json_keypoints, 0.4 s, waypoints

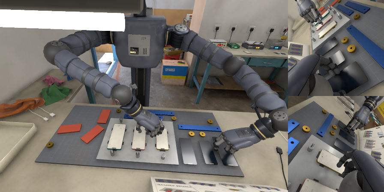R 523 75 59, 1 0 -100, 13 99 0, 43, tips 15 5 122, 15 84 118, 6 43 74, -10 40 66, -21 39 60. L 564 392 30, 0 -1 -100, 1 100 -1, 40, tips 15 -20 124, 23 -73 125, 6 -76 125, -10 -43 56, -22 -42 51. Base. Camera 899 58 533, -80 -2 -60, -4 100 2
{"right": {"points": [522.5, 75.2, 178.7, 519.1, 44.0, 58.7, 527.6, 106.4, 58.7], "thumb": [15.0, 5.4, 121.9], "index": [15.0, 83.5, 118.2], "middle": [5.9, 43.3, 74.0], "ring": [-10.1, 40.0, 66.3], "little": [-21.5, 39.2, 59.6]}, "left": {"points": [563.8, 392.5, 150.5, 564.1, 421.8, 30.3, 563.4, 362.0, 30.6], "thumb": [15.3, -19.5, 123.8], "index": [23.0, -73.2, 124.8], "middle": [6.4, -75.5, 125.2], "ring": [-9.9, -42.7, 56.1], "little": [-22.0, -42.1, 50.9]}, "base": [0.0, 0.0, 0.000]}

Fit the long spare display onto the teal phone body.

{"right": {"points": [517.7, -31.4, 175.5, 510.8, -56.8, 55.5, 526.2, -6.2, 55.5], "thumb": [15.0, 14.2, 111.7], "index": [15.0, 79.5, 113.1], "middle": [5.7, 42.8, 74.7], "ring": [-10.1, 40.0, 65.3], "little": [-21.3, 39.2, 59.7]}, "left": {"points": [564.0, 392.4, 147.7, 563.8, 414.7, 27.7, 563.2, 370.0, 27.7], "thumb": [16.2, -28.8, 122.2], "index": [22.7, -70.4, 124.4], "middle": [6.3, -69.8, 124.2], "ring": [-10.0, -42.9, 56.0], "little": [-21.7, -42.1, 50.7]}}
